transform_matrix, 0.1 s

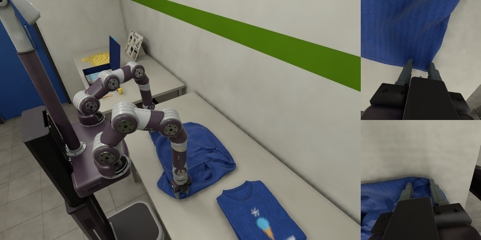R 321 -280 30, -1 0 -100, -100 2 1, 46. L 412 260 27, 0 0 -100, -100 7 0, 42. Base. Camera 31 -840 1034, 38 68 -63, 85 -52 -5
right matrix: -0.016 -1.000 -0.007 0.321 -1.000 0.016 0.001 -0.280 -0.001 0.007 -1.000 0.030; gripper: 0.046
left matrix: -0.075 -0.997 -0.001 0.412 -0.997 0.075 0.003 0.260 -0.003 0.001 -1.000 0.027; gripper: 0.042
base: 0.000 0.000 0.000

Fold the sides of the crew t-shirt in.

right matrix: -0.015 -1.000 0.000 0.321 -1.000 0.015 0.002 -0.280 -0.002 0.000 -1.000 0.016
left matrix: -0.066 -0.998 -0.002 0.412 -0.998 0.066 0.003 0.261 -0.003 0.002 -1.000 0.015
